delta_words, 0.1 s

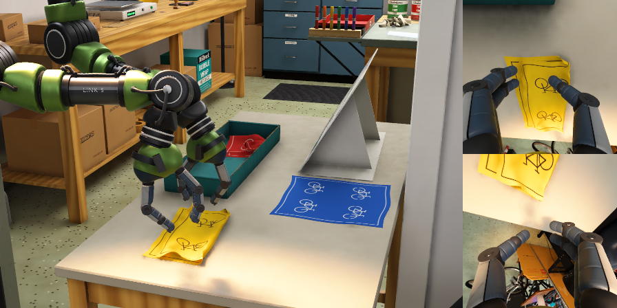R -100 510 1081, 34 93 -14, 92 -30 26, 31, tips 0 -25 145, 12 24 147, -12 23 147. L -66 572 1329, -5 100 2, 91 6 -40, 47, tips 0 22 146, 12 -43 147, -12 -41 146. Base. Camera 621, 0 34 94, 100 1 0

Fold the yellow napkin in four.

R right 0 open 1t500500500i500500500m500500500 L left 17 up 6 away 9 tipnear 1 ccw 3 tipright 3 close 10t500500500i500512500m500512500 B500500500
